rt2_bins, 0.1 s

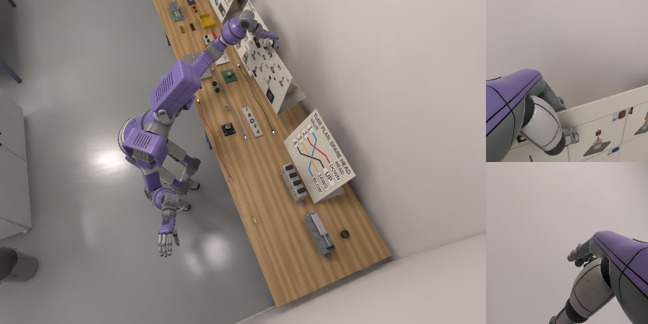R 360 -562 197, 44 -76 -48, 3 -53 85, 96, tips 15 -12 123, 21 106 124, 4 106 125, -13 107 122. L 508 495 410, 35 -36 -86, -79 -61 -6, 0, tips 15 -33 123, 21 -45 124, 5 -43 121, -12 -47 122. Base. Camera 702 -704 1514, -12 44 -89, 95 31 2

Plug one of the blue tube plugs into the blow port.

0 128 128 128 128 128 128 0 128 128 128 128 128 128 128 128 128 128 128 128 137 138 123 128 128 128 255 128 128 128 128 128 128 128 128 128 128 128 128 128 128 128
